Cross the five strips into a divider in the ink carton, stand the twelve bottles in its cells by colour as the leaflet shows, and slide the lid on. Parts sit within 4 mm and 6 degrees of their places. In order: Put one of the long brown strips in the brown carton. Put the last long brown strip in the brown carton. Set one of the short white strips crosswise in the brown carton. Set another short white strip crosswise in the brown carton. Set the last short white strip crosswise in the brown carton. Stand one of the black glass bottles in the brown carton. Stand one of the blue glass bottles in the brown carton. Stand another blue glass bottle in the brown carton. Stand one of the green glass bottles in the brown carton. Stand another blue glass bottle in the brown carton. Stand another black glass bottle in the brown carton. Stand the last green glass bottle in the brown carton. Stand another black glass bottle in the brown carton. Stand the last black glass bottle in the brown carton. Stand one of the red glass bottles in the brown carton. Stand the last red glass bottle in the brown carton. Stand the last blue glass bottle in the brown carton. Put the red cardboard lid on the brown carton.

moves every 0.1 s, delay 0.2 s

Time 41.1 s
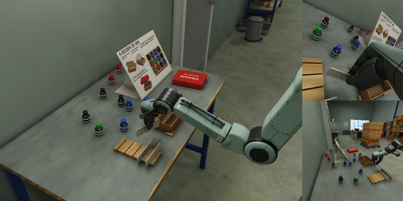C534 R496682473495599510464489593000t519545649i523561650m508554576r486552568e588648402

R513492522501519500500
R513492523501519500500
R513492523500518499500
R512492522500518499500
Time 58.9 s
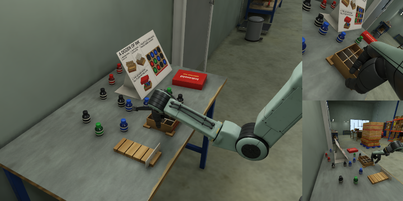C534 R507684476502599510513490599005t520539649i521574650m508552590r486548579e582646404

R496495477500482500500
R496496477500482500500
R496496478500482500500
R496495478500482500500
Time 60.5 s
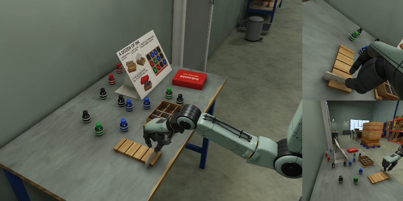C534 R501689443492599507425490566005t520539649i521574650m508552590r486548579e608651390

hold
R500501500
R500506500
R500512500
R500515500
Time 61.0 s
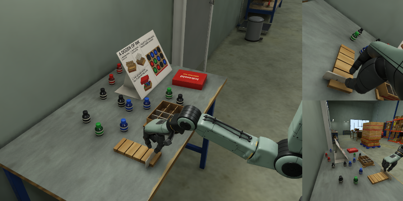C534 R500690443492599507425489565005t520539649i521574650m508552590r486548579e609651390

R501514500
R501508500
R500503500
hold
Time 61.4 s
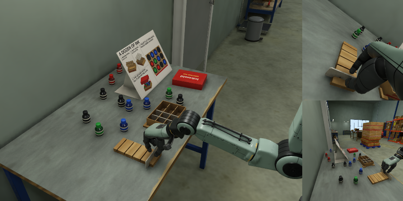C534 R500696443492599507425490565005t520539649i521574650m508552590r486548579e610651390

hold
R500500500t500501500
Rt500505500i501497500
hold
Rt499504500i500497501
Rt500504500i500497501
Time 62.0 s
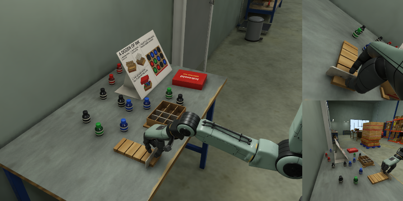C534 R500697443492599507425489565003t520540649i521573650m508552590r486548579e610651390

Rt500504500i500496500
Rt500504500i501493500
Rt500504500i501494500
Rt500504500i501494500
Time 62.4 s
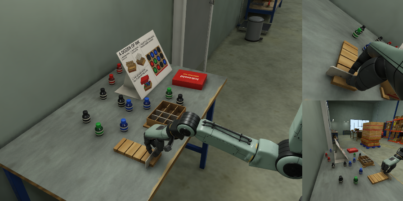C534 R500697443492599507425489565000t520546649i522569651m508552590r486548579e610651390

Rt501505498i501494497m500500499
R500501500t501511496i502489495m500500496r500500497
R500499500t502516493i503485493r500500496
R500491500i502486494m500500496
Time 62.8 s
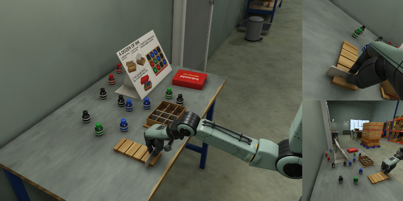C534 R500696443492599507425489565000t520547649i522565651m508552590r486548579e610651390

R500484501t502514495i502485494m500500496r500500497
R501483505500501500500m500500496r500500497
R503484511500502500500m500500496r500500497
R506485520500506499500m500500496r500501497
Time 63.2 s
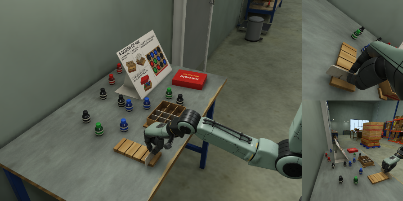C534 R500693443492599507425489565000t520549648i522565650m508552585r486548575e609651390

R508485528500510499500m500500496r500501497
R509486531500514500500
R509488531500517500500m500501497r500501497
R508489530501517500500
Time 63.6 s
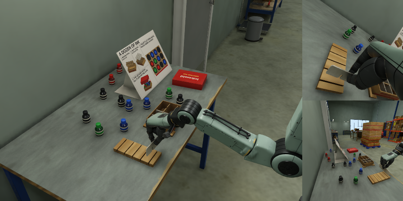C534 R503686452493599507431490572000t520549648i522565650m508552579r486549571e606651392

R508488529501517499500
R508489529500518499500m500501499r500502499
R508489530500518500500
R508489529501518499500
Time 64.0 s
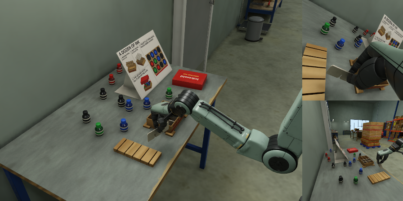C534 R507681465495599509452490587000t520549648i522565650m508553577r486550568e601651395

R509489529501518499500
R508489529500518500500
R508489529500518500500
R508489530500518499500
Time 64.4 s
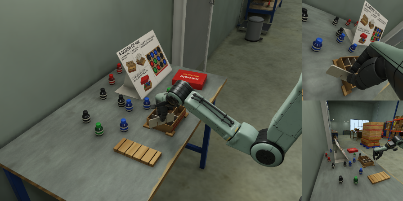C534 R511676478497599510478490597000t520549648i522565650m508554576r486552568e593649401

R508489530500517499500
R508488529501517499500
R508489529501517499500
R508489529500518500500
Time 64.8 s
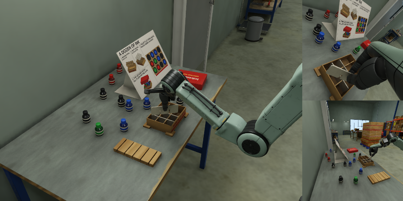C534 R515671492500600510505491599000t519549648i522565650m508554576r486552568e584646409

R508489530500518500500
R508493530500517500500
R509498530500517500500
R508507528501517499500
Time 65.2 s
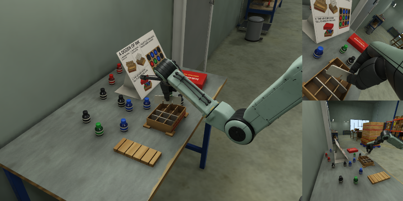C534 R519666505503600509532491594000t519549648i522565650m508554576r486552568e575640418

R507516525501517499500
R505527517500515500500
R503532511500512500500
R501529505501507500500
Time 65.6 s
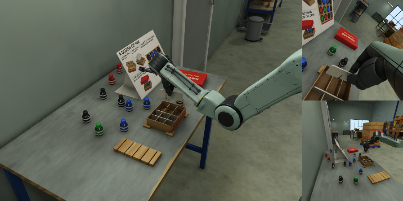C534 R522669517505600508556490583000t519549648i522565650m508554576r486552568e568633428

R500520501501503500500
R500511499
hold
hold
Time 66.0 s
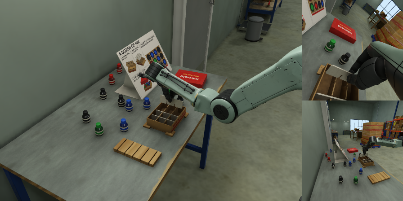C534 R523682520507599508566490575000t519549648i522565650m508554576r486552568e566630432

R500504499501499500500
R499508498502498498500
R499506498t503514495
R500501499
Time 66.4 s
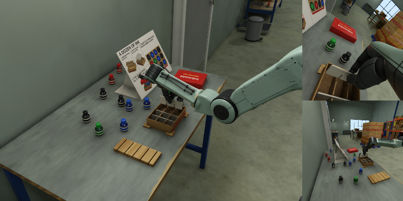C534 R523683520507599508565489575000t519549648i522565650m508554576r486552568e566630431

hold
hold
R501504500
R501509500
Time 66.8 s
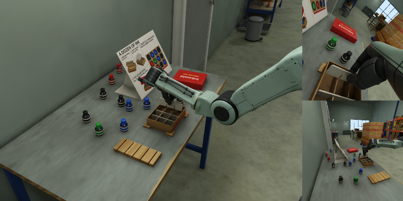C534 R523685520508599510564487576000t520549648i522565650m508554576r486552568e566631430

R500513500
R500514500
R501515500
R502517499
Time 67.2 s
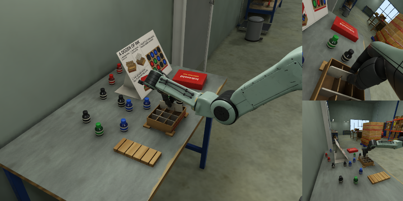C534 R523689520508599510564487576000t520549648i522565650m508554576r486552568e566631430

R502522499
R502523499
R501516500
Rt505514495i502486495
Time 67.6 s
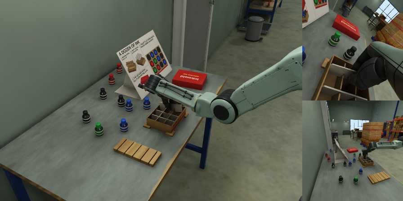C534 R523694520508599510564487576000t519549648i522565650m508554576r486552568e565630431

Rt502513496i502485495
hold
Rt502510497i502489496
R501505499t501504499i501496499
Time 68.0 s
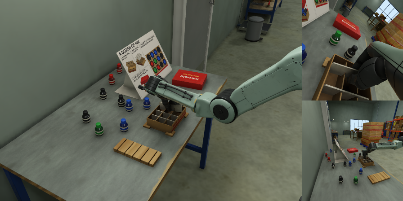C534 R523695520508599510564487576000t518549648i522565650m508554576r486552568e565629431

R501501499500500500500t501500500i500501500
Rt501499500
R501501500i500501499
Rt501499499
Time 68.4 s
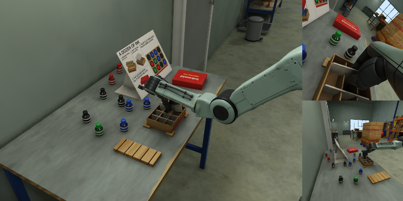C534 R523694520508599510564487576000t518548648i522566651m508554576r486552568e565630431

Rt500498500i499503500
R501499500t501493500i499507500m500499503r500498503
Rt501493500m500498505r500498505
R500499500t501495500m500499509r500497509
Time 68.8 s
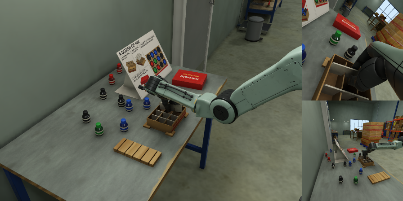C534 R523695520508599510564487576000t519546648i522568650m508554576r486552568e565630431

R500498500i500501500m500501506r500498508
Rt500499501m500500504r500499506
R500498500m500500503r500500503
R499495500m499500503
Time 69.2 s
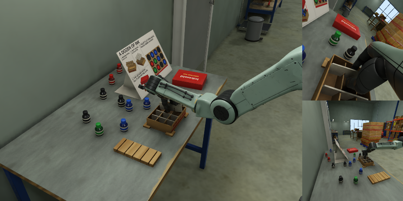C534 R523694520508599510564487576005t519540648i521574650m508553584r486548577e566630431

R499492501499500499500r500500501
R498492502498500497500m500500502
R498494502496501495500m500500502
R497495502495501493500
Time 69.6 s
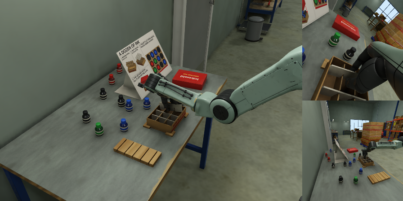C534 R523691520509599509564487576005t519539649i521573650m508553587r486548579e565630431

R497496502494501492500m500500501
R498496502495501493500
R498497502496500495500
R499498500
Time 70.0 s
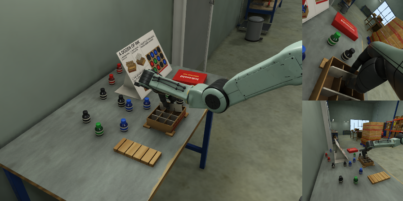C534 R522689521520598501564486576005t519539649i521573650m508553589r486548580e559622436

hold
hold
hold
Rt500503500
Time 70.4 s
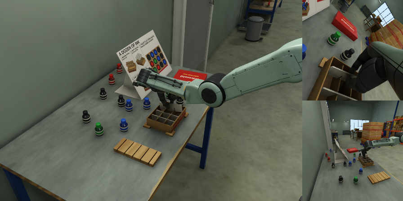C534 R522689521523597499563486576005t519539649i521573650m508553589r486548580e556618439

R500501500t500506500i500497501
hold
Rt500506500i500495500
Rt500505500i501493500
Rt500505500i501493500
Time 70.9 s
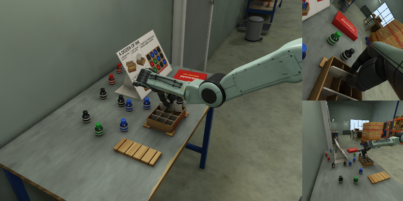C534 R522689521523597499563486576000t519544649i521571651m508553589r486548580e556618439

Rt500504500i501494500
Rt501506497i501494497m500500499r500500499
Rt501512495i502489495m500500496r500500496
Rt502516493i503485493
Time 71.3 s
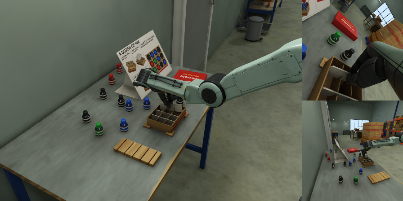C534 R522689521523597499563486576000t519547650i522566651m508553589r486548580e556618439

Rm500500496r500500496
R500498500t502514495m500500496r500500497
Rm500500496r500500497
R501498500m500500496r500501497
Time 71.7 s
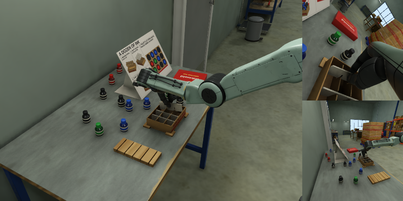C534 R522689521523597499563486576000t520549648i523566650m508553585r486549576e556618439

hold
Rm500500496r500501497
hold
Rm500500497r500501497
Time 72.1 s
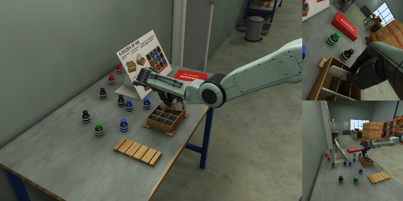C534 R522688521523597499563486576000t520549648i523565650m508553580r486549572e556619439

Rm500501498
R500498500502501502500
R501496499504501505500r500501499
R503495497505501507500
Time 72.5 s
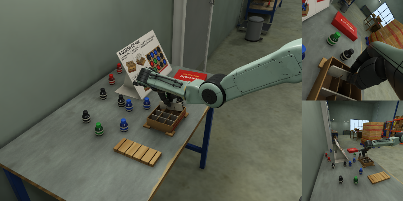C534 R522688521523597499563486576000t520549648i523565650m508553577r486550569e556619439

R503494497506501508500
R502495498505501507500
R502496498504501505500
hold
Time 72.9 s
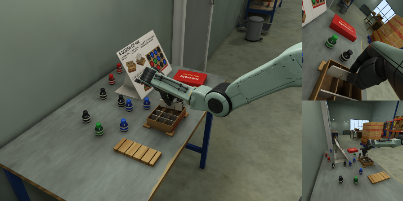C534 R523686520513599506566487574000t520549648i523565650m508554576r486551568e562626434

hold
hold
R500502500
R501504500500500501500
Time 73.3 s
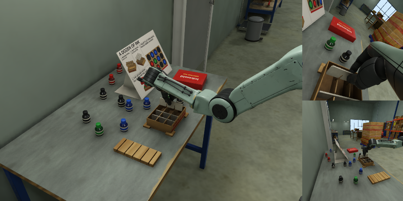C534 R523685520509599509567487573000t520549648i523565650m508554576r486551568e564629431

R501504500t503514495
R501504500
R500505500
R500505500
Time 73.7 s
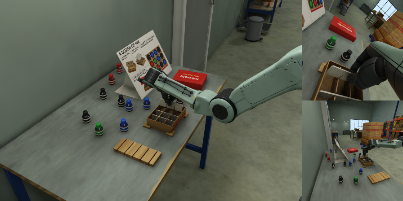C534 R523686520508599509567488573000t520549648i523565650m508554576r486551568e565629431

hold
hold
hold
R500505500
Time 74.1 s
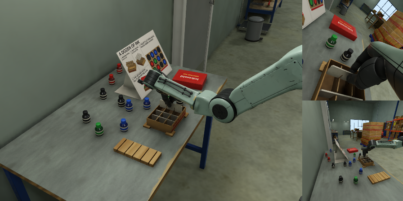C534 R523688520508599509567488573000t520549648i523565650m508554576r486551568e565629431

R500510500500499500500
R500513500
R500515500
R500515500
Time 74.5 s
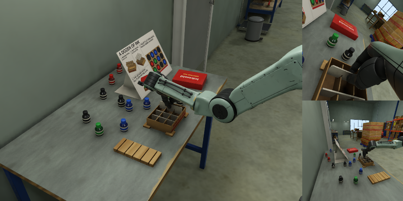C534 R523691520508599509566488574000t520549648i523565650m508554576r486551568e565629432

R500513500
R500508500
hold
hold
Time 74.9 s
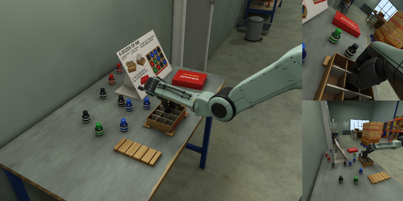C534 R523697520508599509566488574000t520549648i523565650m508554576r486551568e564628432

Rt503510496i501489496
R500502500t501504499i500496499
Rt500499500i500501500
hold
R500502500500500499500t500499500i500501500
R500501500t500499500
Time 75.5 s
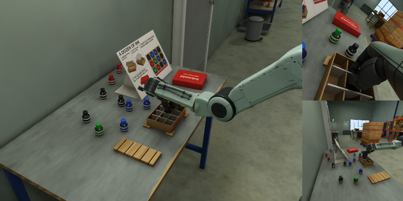C534 R523697520508599510566488574000t520548648i523567650m508554576r486551568e564628432

Rt500497500i500503500
Rt500492500i499507499m500499503r500499503
Rm500498505r500498507
Ri499504500m500499509r500497508
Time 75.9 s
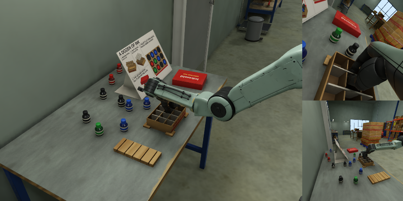C534 R523698520509599510566487574000t520546648i523569650m508554576r486551568e563628432

Ri499501500r500498508
R500498500m500501505
R501490500i499500500m500500503r500500503
R501482500m500500503
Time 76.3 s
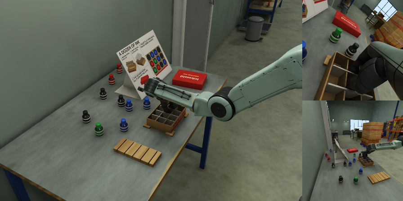C534 R523698520509599510566487574005t520539648i522574650m508552585r486548577e563628432

R501476500500497501500r500500501
R501473502499493501500m500500502
R503474505499489500500
R504476508499485501500
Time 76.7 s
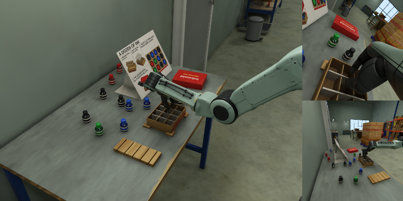C534 R523689520507599510564488576005t520539648i521574650m508552588r486548579e566630431

R507481512498483501500
R510485517498483501500
R511490520498483501500
R512493522498483501500
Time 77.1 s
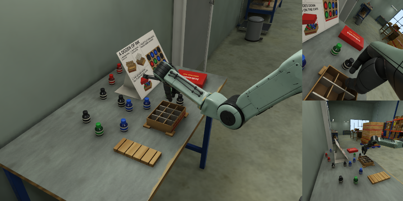C534 R525679524504600509545490589005t520539648i521574650m508552589r486548580e572634429

R513494523498483501500
R513495522498483501500
R513495522498483500500
R512495522498482500500
